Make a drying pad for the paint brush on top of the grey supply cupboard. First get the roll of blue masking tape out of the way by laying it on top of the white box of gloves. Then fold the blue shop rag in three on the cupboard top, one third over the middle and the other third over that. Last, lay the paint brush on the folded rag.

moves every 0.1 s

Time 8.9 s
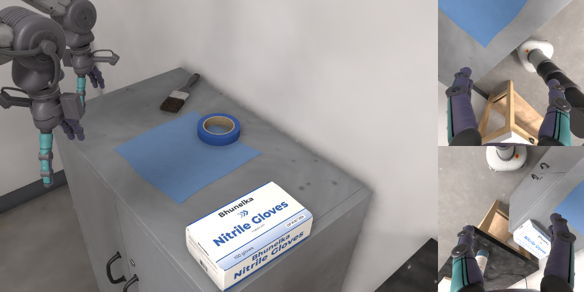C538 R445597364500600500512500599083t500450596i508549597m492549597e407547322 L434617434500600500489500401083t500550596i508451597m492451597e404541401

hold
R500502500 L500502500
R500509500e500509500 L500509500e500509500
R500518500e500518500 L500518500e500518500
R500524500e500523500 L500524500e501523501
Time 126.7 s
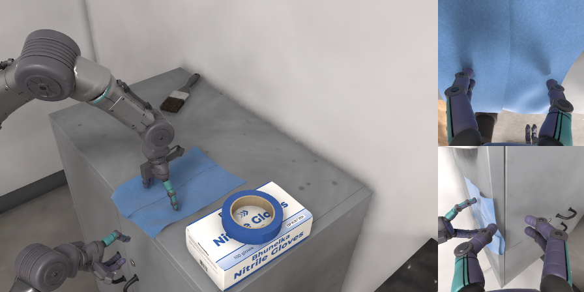C538 R453667377554556563464583457031t500478596i508521597m492521597e404666307 L469664411500600500567500426083t500548596i508453597m492453597e434580397

R501500499
hold
hold
L500500500
L500501500
L500502500
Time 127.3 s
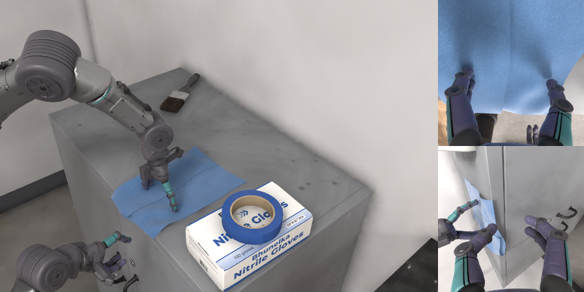C538 R453667377554556563463583457031t500478596i508521597m492521597e404666307 L468665411500600500567500426083t500548596i508453597m492453597e434581397

L500502499
L499502499
L499502500
L500502501
L500502500
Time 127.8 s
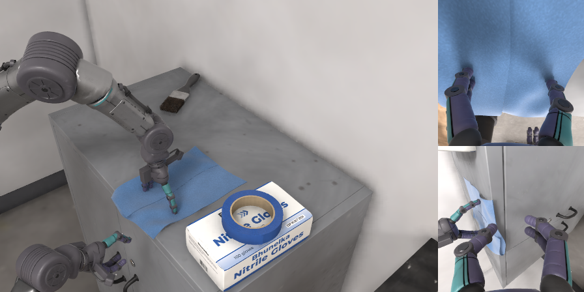C538 R453667377554556563463583457031t500478596i508521597m492521597e404666307 L468666410500600500567500426083t500548596i508453597m492453597e434581397

L499502500
L499502500
L500500500i500501500
hold
Lm500501500
hold
Li500501500
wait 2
L499500500
hold
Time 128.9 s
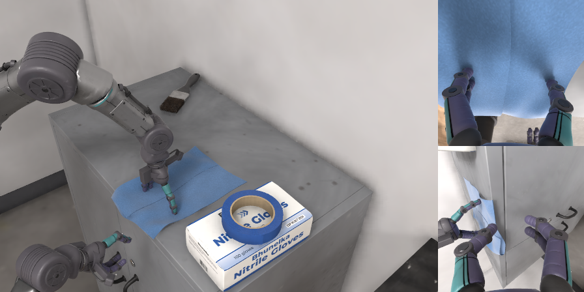C538 R453667377554556563463583457031t500478596i508521597m492521597e404666307 L468666410500600500567500426083t500548596i508453596m492453597e434581397

L498501498
L497501497
L496501496
L495501496
L495501496
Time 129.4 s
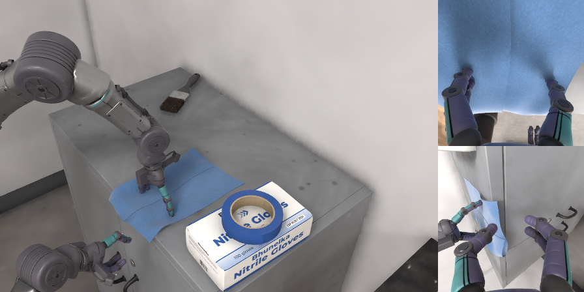C538 R453667377554556563463583457031t500478596i508521597m492521597e404666307 L466666409500600500567500426083t500548596i508453596m492453596e434581396

L496501496t500499500
L496501496
L496501496i500501501m500502501
hold
hold
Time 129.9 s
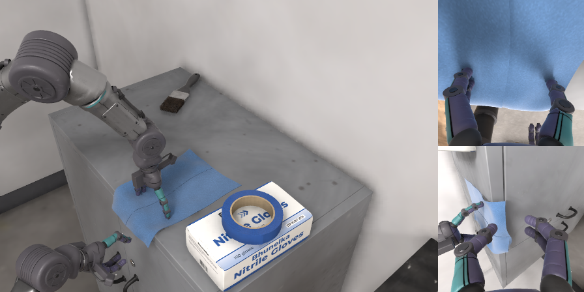C538 R453667377554556563463583457031t500478596i508521597m492521597e404666307 L465666407500600500567500426083t500548596i508452597m492452597e433580395

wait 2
L499501500499500500500i500502501
hold
R500500501t500498500i500502500m500502500
R501502502501501499500t500494500i500506500m500506500
R503504505503501497500 Li500502501m500503501
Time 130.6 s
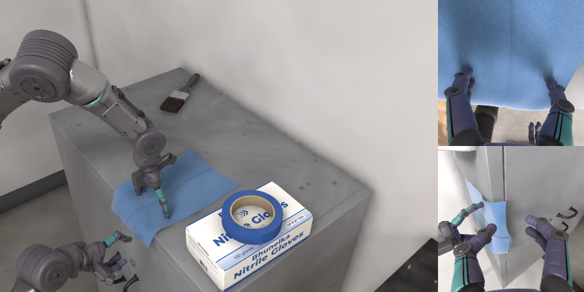C538 R453667377554556563463583457033t500478596i508521597m492521597e403666308 L465666407500600500567500426083t500548596i508452597m492453597e433580395

R504506508505502496500t500496500i500504500
R505507509505503496500
R506505510505503495500
R507503510506502495500
R507502510505502496500 Li500503500
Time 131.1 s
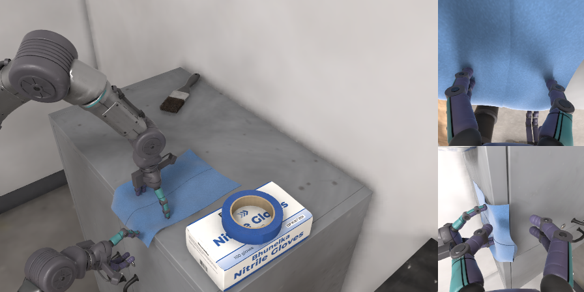C538 R457670382561545565469589467042t500473596i508526597m492526596e400668311 L465666407500600500567500426083t500548596i508452597m492453597e433580395

R508501509504502496500
R509500509503501497500
R509499508502501498500
R508498507502501498500 Li500502501m500502500
R506498505
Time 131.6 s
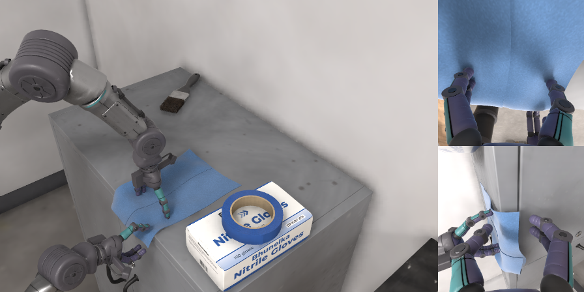C538 R461670387565538566473592473042t500473596i508526597m492526596e401668316 L465666407499600500567500426083t500548596i508453596m492453597e433580395

Lt500501500
hold
Li500502501
Lm500501501
R501500500 Lt500499500
R501499502
R502499503500501500500
